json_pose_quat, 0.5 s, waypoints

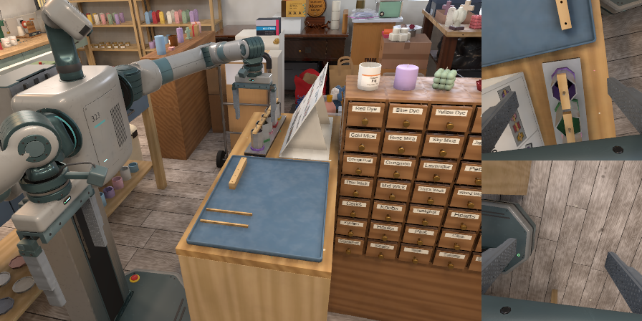R 306 -471 238, 0 0 -100, 0 -100 0, 128. L 494 390 164, 0 0 -100, -99 14 0, 128. Camera 703 -872 715, -18 85 -50, 98 18 -6
{"right": {"position": [0.306, -0.471, 0.238], "rotation": [0.001, 1.000, 0.000, -0.001], "gripper": 0.128}, "left": {"position": [0.494, 0.390, 0.164], "rotation": [0.000, -0.658, 0.753, -0.001], "gripper": 0.128}}

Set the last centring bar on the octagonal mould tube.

{"right": {"rotation": [0.001, 1.000, 0.004, -0.001]}, "left": {"position": [0.486, 0.341, 0.236], "rotation": [-0.002, -0.658, 0.753, 0.001]}}
